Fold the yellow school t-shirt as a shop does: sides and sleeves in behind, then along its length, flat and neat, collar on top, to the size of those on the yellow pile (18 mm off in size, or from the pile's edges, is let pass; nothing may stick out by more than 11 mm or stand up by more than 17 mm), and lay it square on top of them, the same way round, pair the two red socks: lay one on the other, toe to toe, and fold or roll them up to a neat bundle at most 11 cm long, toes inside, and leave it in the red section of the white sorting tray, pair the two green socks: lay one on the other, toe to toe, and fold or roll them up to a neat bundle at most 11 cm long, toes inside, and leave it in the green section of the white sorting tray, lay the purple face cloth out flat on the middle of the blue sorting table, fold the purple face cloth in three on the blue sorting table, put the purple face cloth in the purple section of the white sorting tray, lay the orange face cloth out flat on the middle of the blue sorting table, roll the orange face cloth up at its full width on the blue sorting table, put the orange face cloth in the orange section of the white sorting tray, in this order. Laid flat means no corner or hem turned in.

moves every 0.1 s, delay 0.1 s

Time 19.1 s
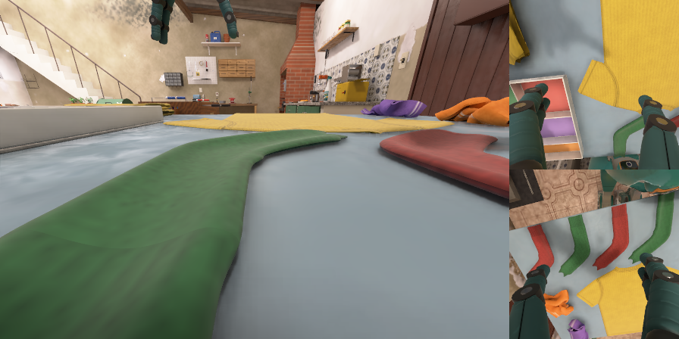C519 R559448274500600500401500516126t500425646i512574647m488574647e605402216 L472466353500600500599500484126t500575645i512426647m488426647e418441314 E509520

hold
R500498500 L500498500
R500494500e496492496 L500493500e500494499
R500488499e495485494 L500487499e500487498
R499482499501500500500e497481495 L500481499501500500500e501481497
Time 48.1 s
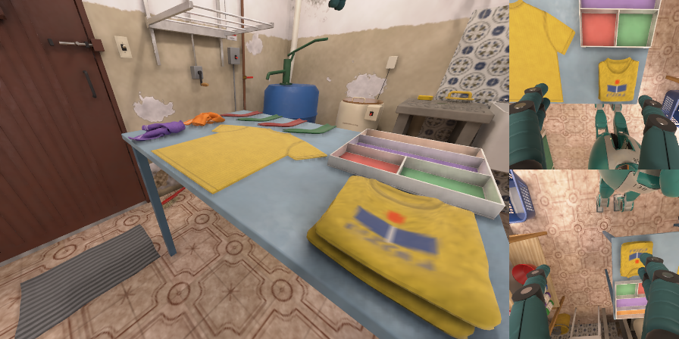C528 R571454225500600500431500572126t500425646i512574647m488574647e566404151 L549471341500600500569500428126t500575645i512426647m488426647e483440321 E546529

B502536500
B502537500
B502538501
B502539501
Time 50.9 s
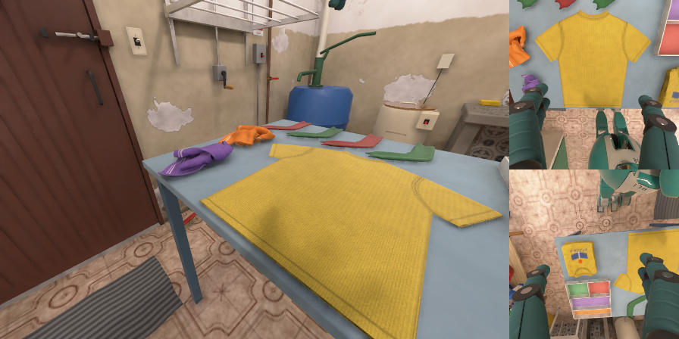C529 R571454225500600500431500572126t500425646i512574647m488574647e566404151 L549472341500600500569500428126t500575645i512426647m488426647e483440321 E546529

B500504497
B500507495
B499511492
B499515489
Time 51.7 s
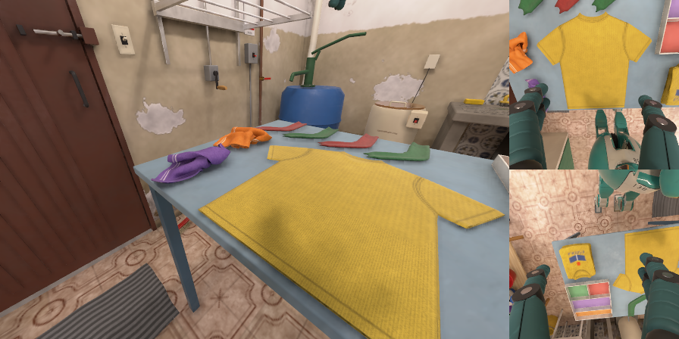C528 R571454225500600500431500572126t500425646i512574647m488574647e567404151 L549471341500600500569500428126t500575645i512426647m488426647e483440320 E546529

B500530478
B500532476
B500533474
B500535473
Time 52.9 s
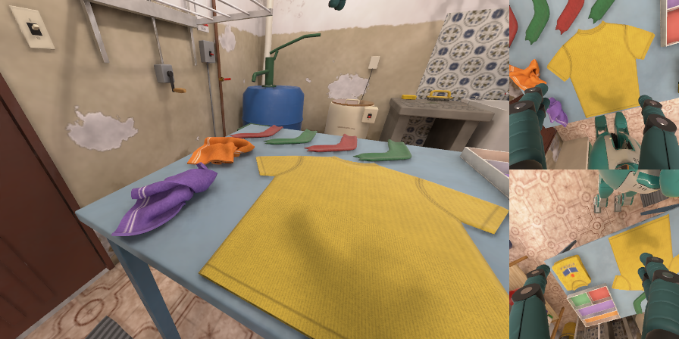C528 R571454225500600500431500572126t500425646i512574647m488574647e566404151 L549471341500600500569500428126t500575645i512426647m488426647e483440321 E546529

B500537472
B500535473
B500534474
B500531476
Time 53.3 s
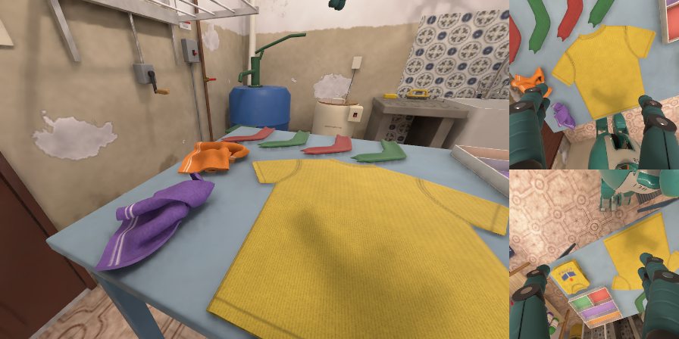C528 R571454225500600500431500572126t500425646i512574647m488574647e566404151 L549471341500600500569500428126t500575645i512426647m488426647e483440321 E546529

B500529478
B500526480
B500523482
B500520484
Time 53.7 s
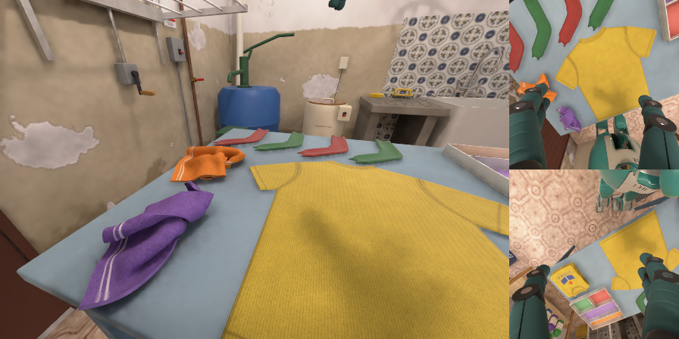C528 R571454225500600500431500572126t500425646i512574647m488574647e566404151 L549471341500600500569500428126t500575645i512426647m488426647e483440321 E546529

B500517487
B500514490
B499510492
B499506495
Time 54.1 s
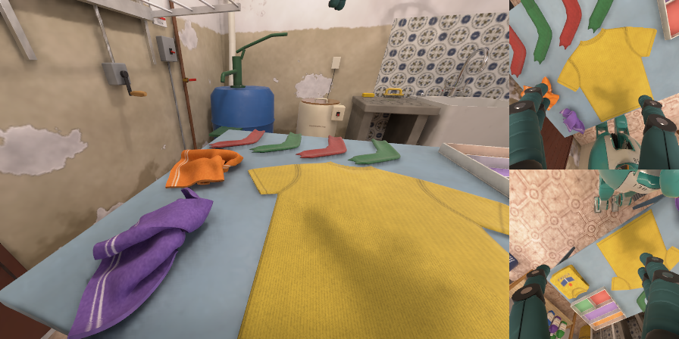C529 R571454225500600500431500572126t500425646i512574647m488574647e566404151 L549471341500600500569500428126t500575645i512426647m488426647e483440321 E546529

B500503498
hold
hold
hold
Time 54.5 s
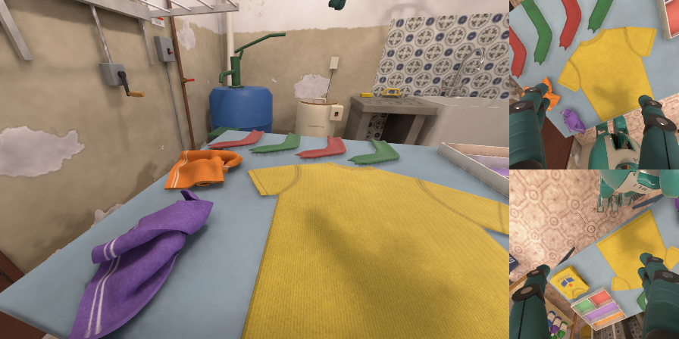C528 R571454225500600500431500572126t500425646i512574647m488574647e566404151 L549471341500600500569500428126t500575645i512426647m488426647e483440321 E546529

hold
hold
E486506
E459519
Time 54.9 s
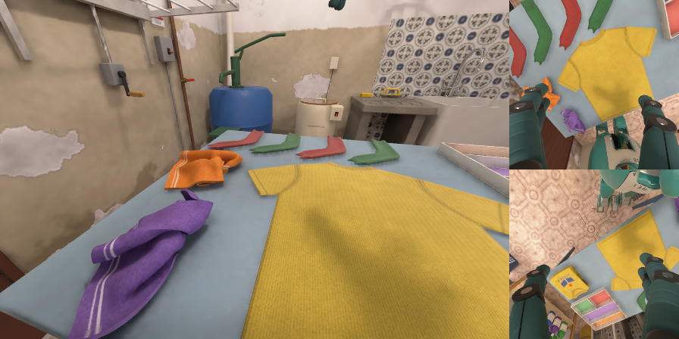C529 R571454226500600500430500571126t500425646i512574647m488574647e567404152 L548471342500600500570500429126t500575645i512426647m488426647e482440321 E545529

E426534
E403544
E398546
E415539
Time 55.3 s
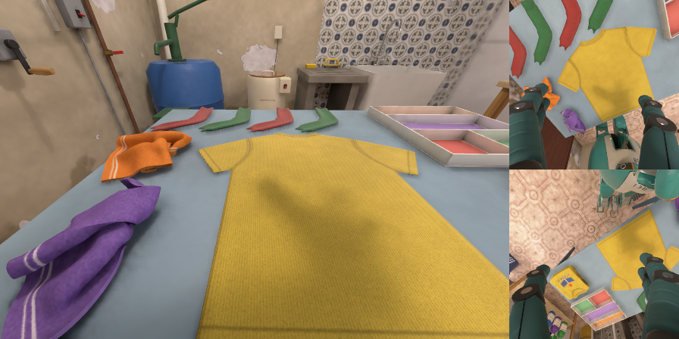C538 R567450252500600500410500543126t500425646i512574647m488574647e588401181 L506468353500600500590500457126t500575645i512426647m488426647e451437311 E525538

E446525
hold
hold
hold
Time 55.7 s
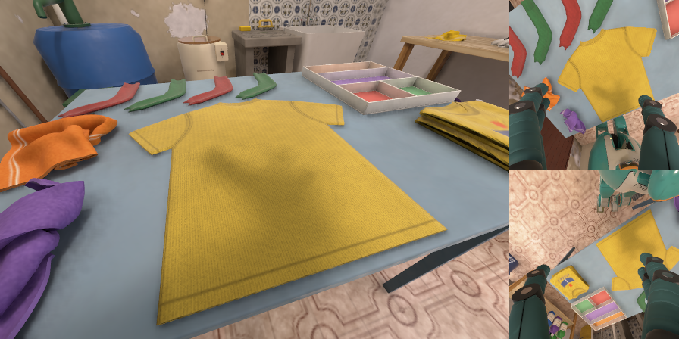C543 R562448265500600500403500526126t500425646i512574647m488574647e596399199 L483466353500600500597500475126t500575645i512426647m488426647e436435301 E514543

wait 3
B499499500
B491497502
B481493504
B476491505
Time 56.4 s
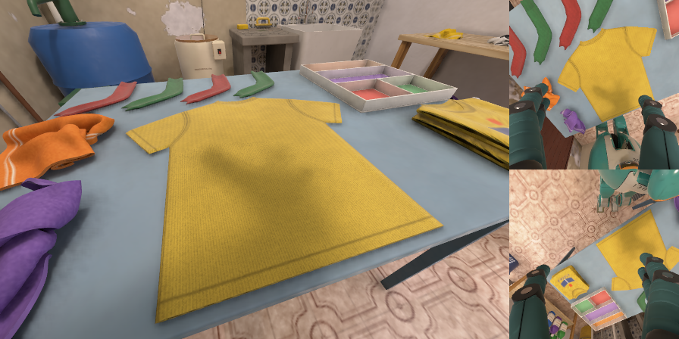C543 R561448266500600499403500525126t500425646i512574647m488574647e596399198 L482466353500600499597500475126t500575645i512426647m488426647e436435298 E514543

B482493503
hold
hold
hold
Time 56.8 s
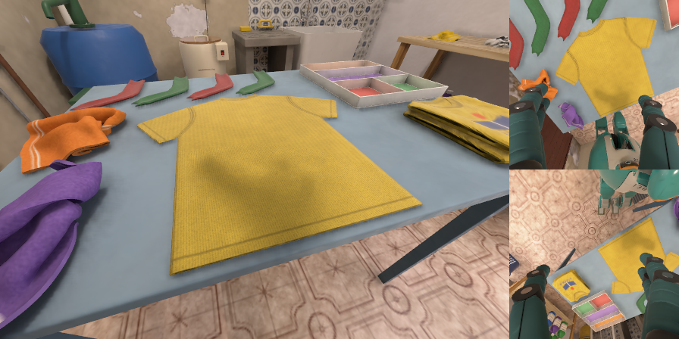C543 R561448265500600500403500525126t500425646i512574647m488574647e595399201 L482465353500600501597500475126t500575645i512426647m488426647e436435302 E514543

hold
hold
hold
hold
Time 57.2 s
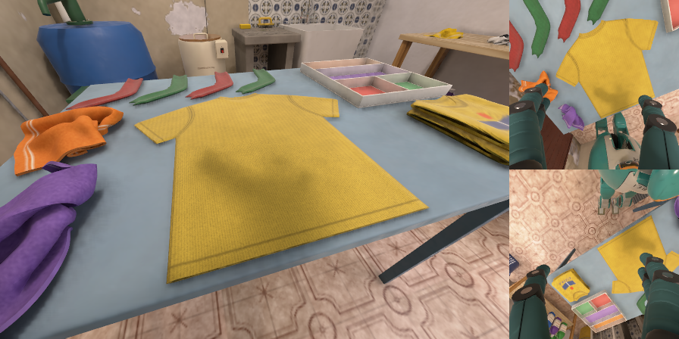C543 R561448265500600500403500525126t500425646i512574647m488574647e596399200 L482465353500600500597500475126t500575645i512426647m488426647e436435301 E514543

hold
hold
hold
L500500499
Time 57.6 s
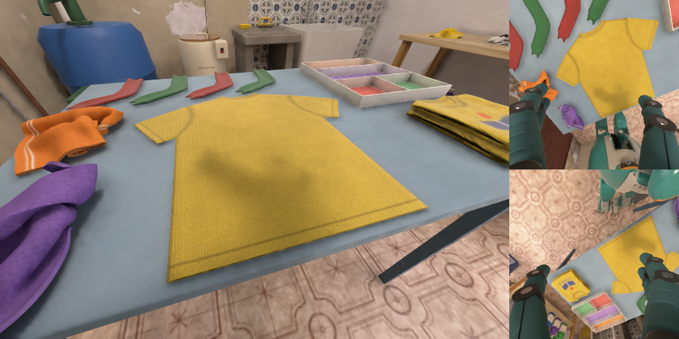C543 R561448265500600500403500525126t500425646i512574647m488574647e596399199 L482466353500600500597500475126t500575645i512426647m488426647e436435301 E514543

R501500500
R502499501
R503497499501500500500
R503495497502500500500
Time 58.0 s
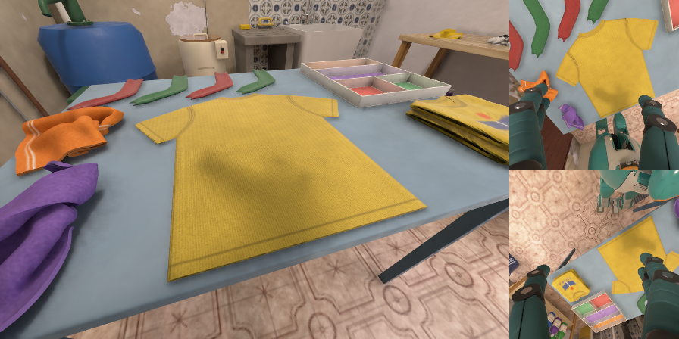C543 R562448265500600500403500525126t500425646i512574647m488574647e596399199 L482466353500600500597500475126t500575645i512426647m488426647e436435301 E514543

R504493496503501500500e501499491
R506492497503501500500e501499489
R507491496504500500500e502500488
R508490495504501500500e504501487
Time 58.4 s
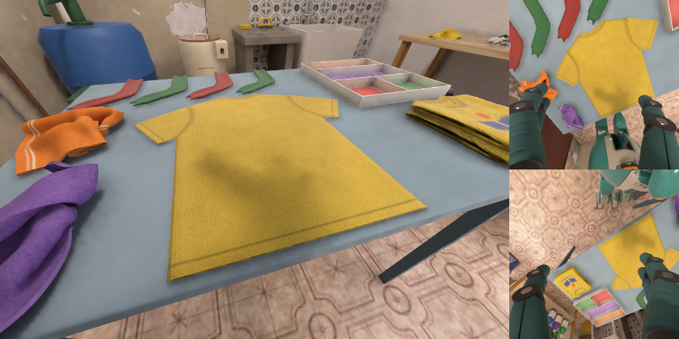C543 R564445264500600504403499526126t500425646i512574647m488574647e597399195 L482466353500600500597500475126t500575645i512426647m488426647e436435301 E514543

R508488494505501501500e504501485
R509488493505500501500e504502484
R510488493505500501500e504503485
R510487492505500501500e505505484
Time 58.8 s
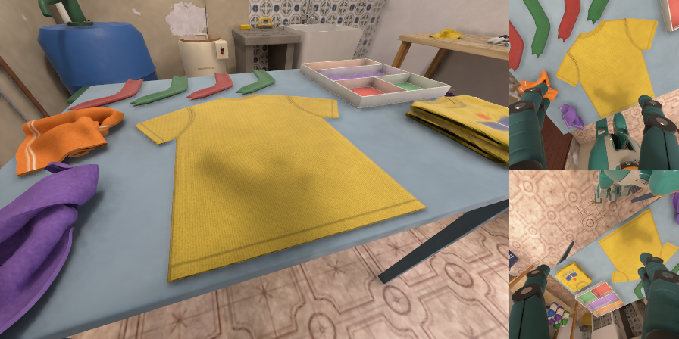C543 R568440262499599512404496526126t500425646i512574647m488574647e599400188 L482467353500600500597500475126t500575645i512426647m488426647e436435301 E514543

R510485491506500501500e506505482
R511487490507500501500e507506482
R511486489507500501500e508507480
R511487489507499502500e508509482
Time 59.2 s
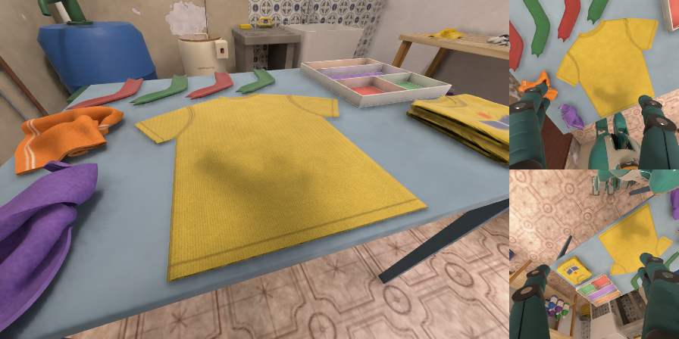C543 R572434258497598521404491526126t500425646i512574647m488574647e602403180 L482466353500600500597500475126t500575645i512426647m488426647e436435301 E514543

R511487489507499502500e509511483
R510488489507498502500e510513484
R510488488507498502500e510513484
R510489488507497503500e511515485
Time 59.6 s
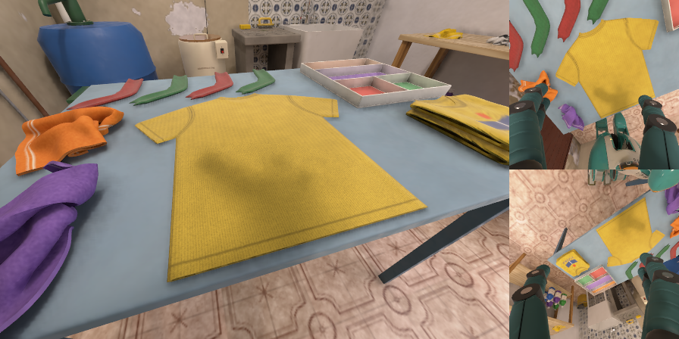C543 R577428253493595532404485522126t500425646i512574647m488574647e606408173 L482466353500600500597500475126t500575645i512426647m488426647e436435301 E514543

R509490488508496503500e512516487
R508492490507495503500e512517490
R506492490507495503500e512517492
R505493491507494503500e513518495
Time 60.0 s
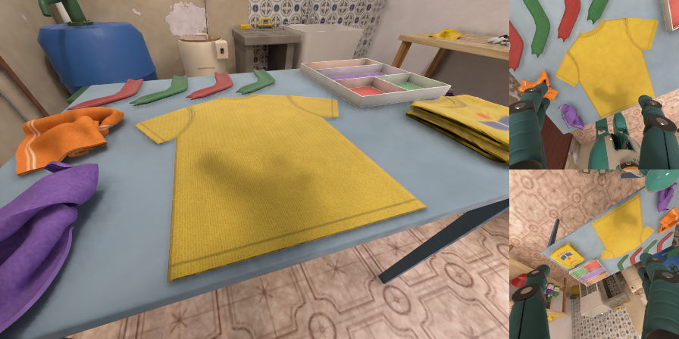C543 R580424249486590541403479514126t500425646i512574647m488574647e612416168 L482466353500600500597500475126t500575645i512426647m488426647e436435301 E514543

R504493492507493502500e513518497
R502494493507493502500e512517500
R500495495507492502500e512517503
R498495496507491501500e512516506
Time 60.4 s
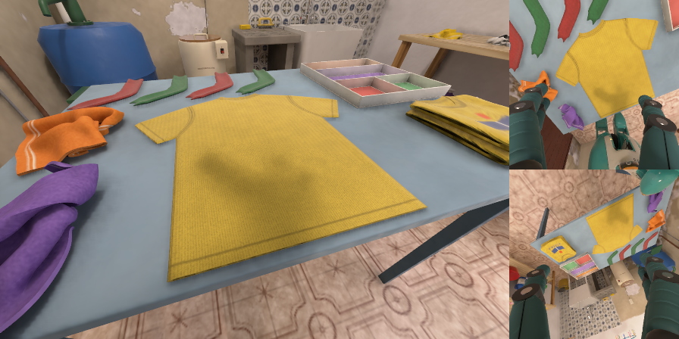C543 R581421245478584549403474502126t500425646i512574647m488574647e618424168 L482466353500600500597500475126t500575645i512426647m488426647e436435301 E514543

R497495497506490500500e512514509
R495495497506489500500e511512511
R492495498506489499500e510511514
R490495500506488498500e509509517
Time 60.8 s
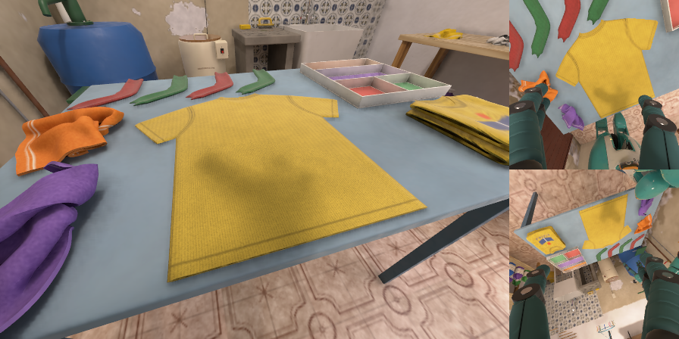C543 R579419244470579553405474484126t500425646i512574647m488574647e622430172 L482466353500600500597500475126t500575645i512426647m488426647e436435301 E514543

R489497504506486496500e509507521
R486499511506482493500e508503527
R485507523506475489500e507501536
R483515534507469484500e505499541
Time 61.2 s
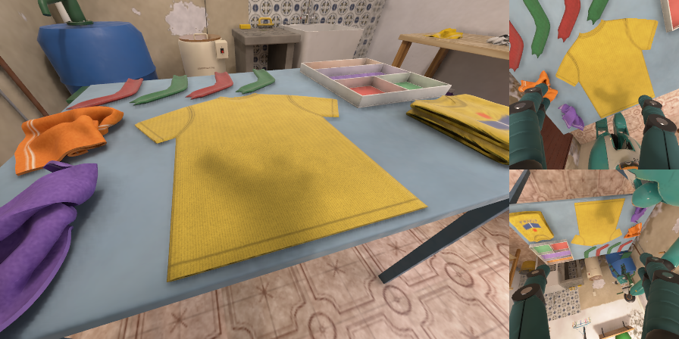C543 R575418246464577553408482464126t500425646i512574647m488574647e625431180 L482466353500600500597500475126t500575645i512426647m488426647e436435301 E514543

R484525542507467482500e502500542
R485528542507468482500e499498537
R487533539505469483500e499500535
R486534536505469483500e497500533
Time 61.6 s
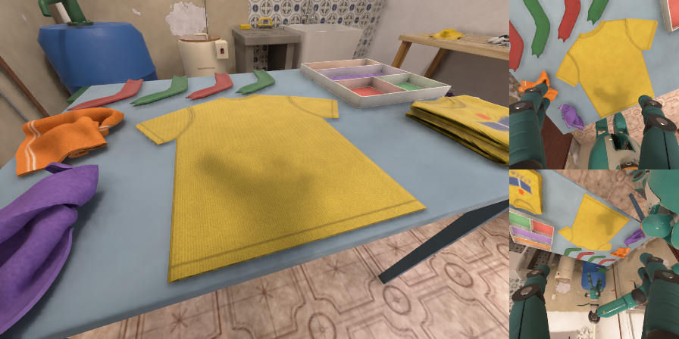C543 R568427262462582542434508425126t500425646i512574647m488574647e627432198 L482467353500600500597500475126t500575645i512426647m488426647e436435301 E514543

R486538534505470484500e496502533
R485537530505469485500e495501529
R485539527504469486500e493502528
R485540523504470486500e493503528 Le502498498
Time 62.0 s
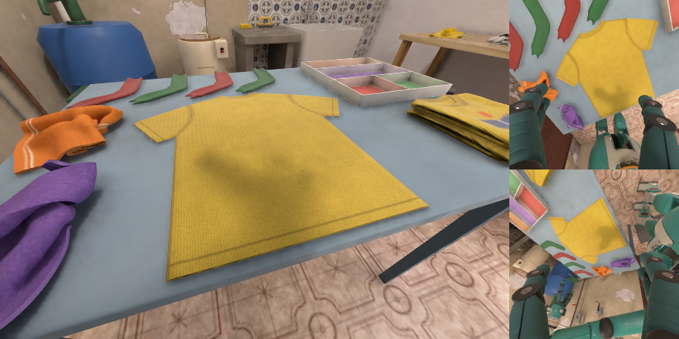C543 R561444278466589529484525404126t500425646i512574647m488574647e624431215 L482466353500600500597500475126t500575645i512426647m488426647e436434301 E514543

R485540521504469487500e492502525
R486545519502470487500e492506528
R486537516504470488500e491502524
R486538512503470489500e490502522
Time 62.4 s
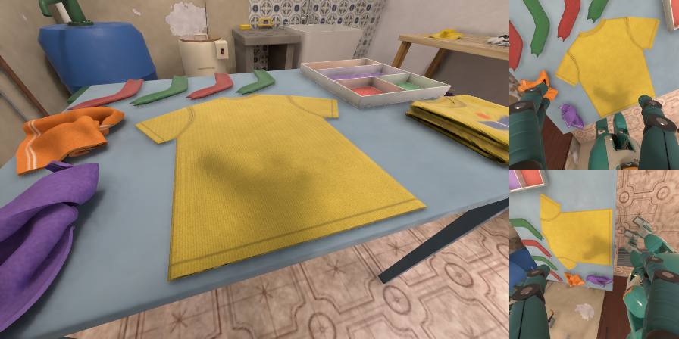C543 R555462287473594519533528410126t500425646i512574647m488574647e620433226 L482466353500600500597500475126t500575645i512426647m488426647e436434301 E514543

R487538509502471490500e490504522
R488534507502472490500e489502519
R490536506501473491500e490503520 L500502500
R491533505500475492500e490503518
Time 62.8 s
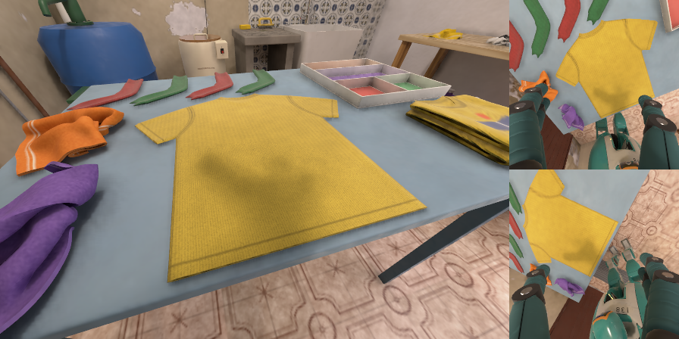C543 R550477290480597512567523430126t500425646i512574647m488574647e617434234 L482466353500600500597500475126t500575645i512426647m488426647e436435301 E514543

R492531503500476492500e490504517
R492526501501476493500e490501513
R493527499500478494500e491503513
R495526500499480494500e491503513
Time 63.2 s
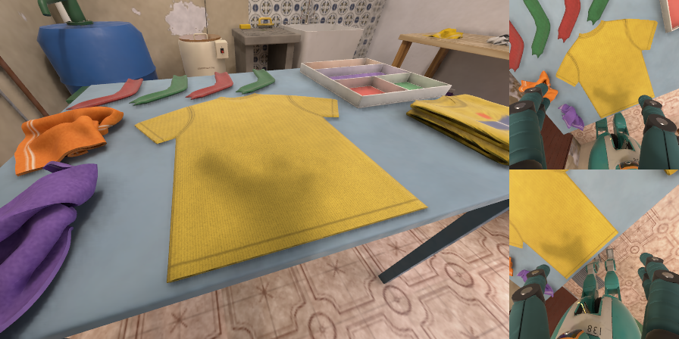C543 R547492291489599506592513463126t500425646i512574647m488574647e611435242 L482466353500600500597500475126t500575645i512426647m488426647e436435301 E514543

R495522500499481495500e491502511
R496519499499483496500e492501509
R497517498499485496500e493501508
R498516498499487496500e494502508
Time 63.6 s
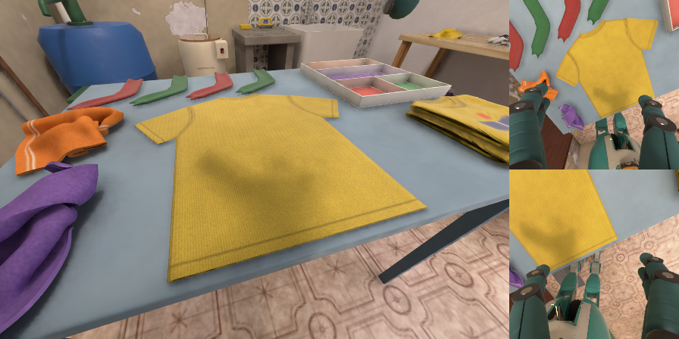C543 R545501291495600502599505489126t500425646i512574647m488574647e608436247 L482466353500600500597500475126t500575645i512426647m488426647e436435301 E514543

R498513499500488497500e495502506
R498511499500490498500e496501505
R499508499499493499500
R499506499499495499500
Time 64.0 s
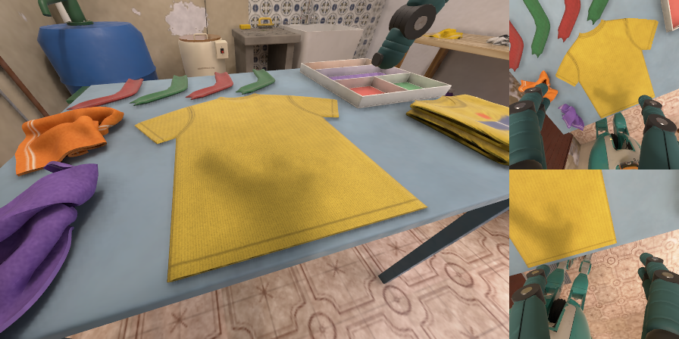C543 R544506290499600501600501506126t500425646i512574647m488574647e606437249 L482466353500600500597500475126t500575645i512426647m488426647e436435301 E514543

R500503500500497499500
hold
hold
hold
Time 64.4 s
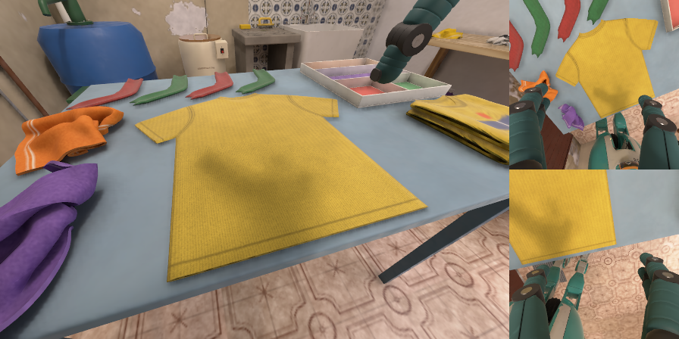C543 R544508290500600500600500510126t500425646i512574647m488574647e606437250 L482466353500600500597500475126t500575645i512426647m488426647e436435301 E514543

R495500500t500506500i500494500m500494500 L494507499500498500500t500494500i500506500m500506500
R490501501500499500500t500512500i500488500m500488500 L487514498500495500500t500488500i500512500m500512500e479501499
R483502501t500511500i500489500m500489500 L480521497500492500500t500488500i500512500m500512500e469500497
R479503501500499499500t500509499i500490499m500490499 L476524495500491499500t500490500i500511500m500511500e465502496
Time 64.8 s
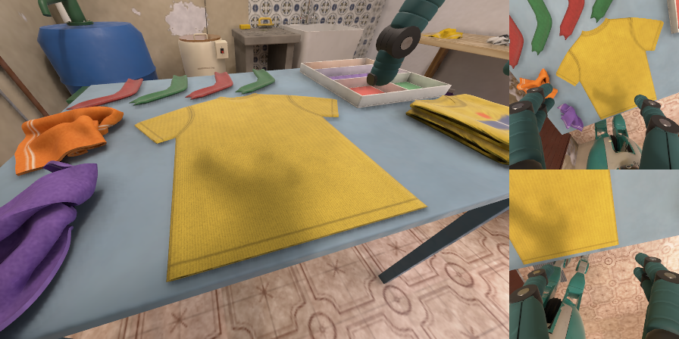C543 R540508291500600500599500510110t500436646i512563647m488563647e603437252 L478471352500600500598500481110t500564646i512437647m488437647e428435301 E514543

R478505500500498499500t500507500i500489500m500489500 L475529495500490499500t500493500i500511500m500511500
R478505500t500506500i500489500m500489500 L475528495500489499500t500495500i500511500m500511500
R478507498500498500500t500506500i500488500m500488500 L477528495500489499500t500495500i500511500m500511500
R478508497t500507500i500489500m500489500 L478526495500490499500t500494500i500511500m500511500
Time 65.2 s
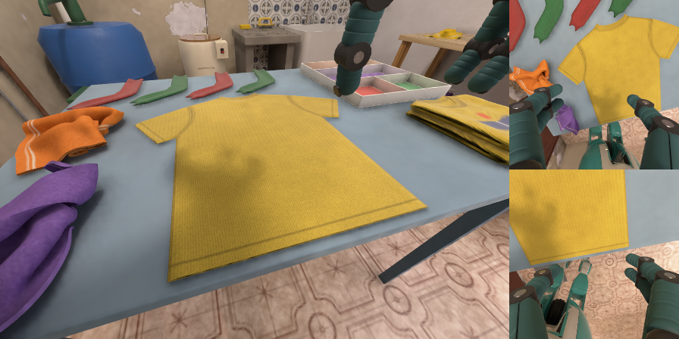C543 R531510290501600500599499513090t500444646i512550647m488550647e596438258 L467483350501600500600499497090t500557646i512450647m488450647e414440299 E514543

R478508497500499500500t500507500i500489500m500489500 L479526496500490500500t500492500i500511500m500511500
R478509497500498499500t500508500i500488500m500488500 L479527497500490500500t500492500i500511500m500511500
R478510496t500509500i500488500m500488500e481501511 L480527498500489500500t500491500i500512500m500512500
R477511496501498500500t500509500i500488500m500488500 L481527498500489499500t500491500i500512500m500512500
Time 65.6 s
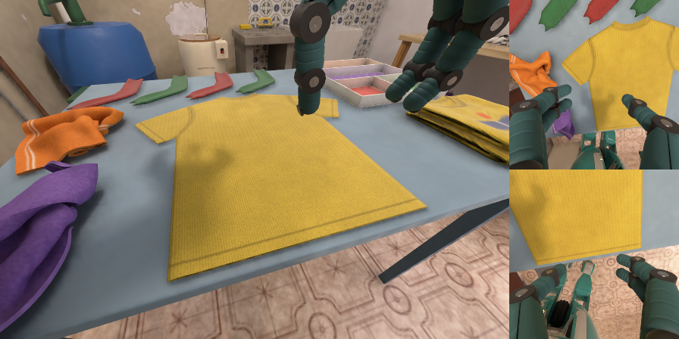C543 R521514289502600500599498515067t500453646i512536647m488536647e588440263 L458495349501600501599499512068t500548646i512463647m488463647e404444296 E514543

R477511496t500509500i500489500m500489500 L483526498500490499500t500491500i500512500m500512500
R477512495500499500500t500509500i500495500m500495500 L483526498500490499500t500491500i500506500m500506500
R478511495500498500500t500512500i500495500m500495500 L483526499500490500500t500489500i500505500m500505500
R478512495500498499500t500512500 L483527500500490500500t500488500
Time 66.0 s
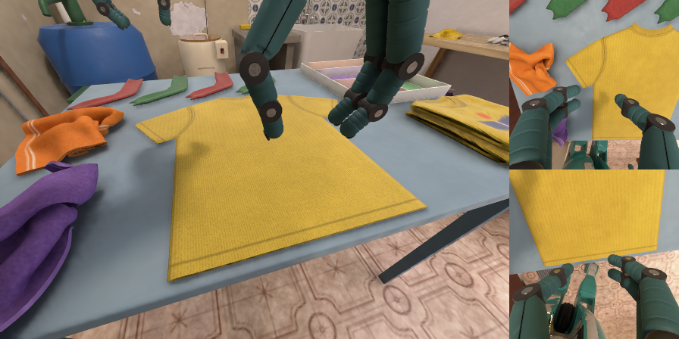C543 R511519287502600500598498518046t500464646i512527647m488527647e580442268 L451506348502600501596498527046t500536646i512473647m488473647e397449294 E514543

R478513494500498499500t500503499i500495499m500495499 L485527500500490499500t500497499i500505499m500505499
R477513493t500513496i500488497m500488497 L486527499500489499500t500487496i500511497m500511497
R477513493500499500500t500504499i500498499m500498499 L487526498500489500500t500495499i500502499m500502499
R478514493500498500500t500512497i500494498m500494498 L488526497501490500500t500487497i500506498m500506498
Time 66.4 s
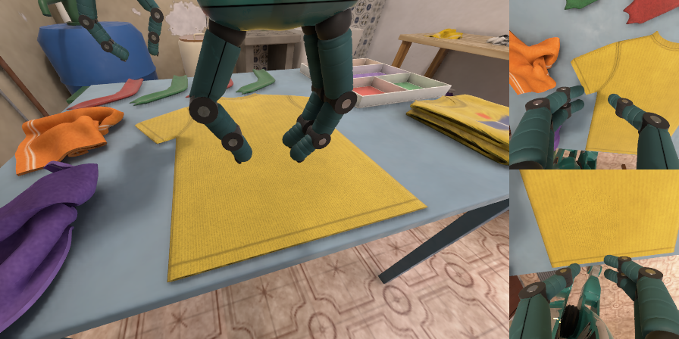C543 R501525284503600500598497520026t500476644i512519645m488519645e570446272 L445518348502600501590497542027t500524644i512481645m488481645e393453292 E514543

R479515493t500498502i500506502m500506502 L490525498501490499500t500502501i500494501m500494501
R478516491501498500500 L490525499500489499500
R478517488 L491525500500489500500
R478518487500498500500 L491526500500489500500t500502501
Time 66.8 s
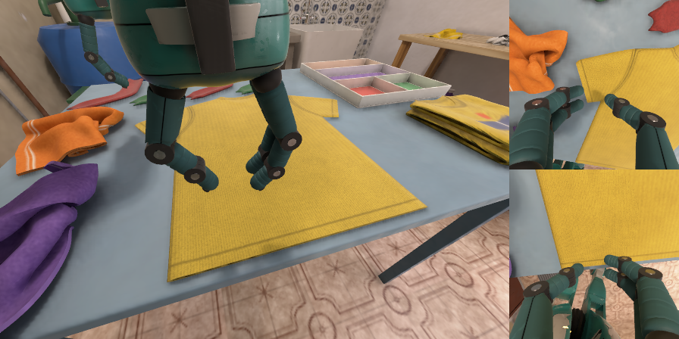C543 R492532280504600501597496522032t500475645i512524647m488524647e561450274 L440529347503600502583496556032t500525645i512476646m488476646e390457290 E514543

R478520485500498499500i500501500m500501500 L492527500500489499500t500501501
R478521484500498499500 L493526499501489499500
R480519486 L494522499501490500500
R483516488500499500500 L496519499500492500500
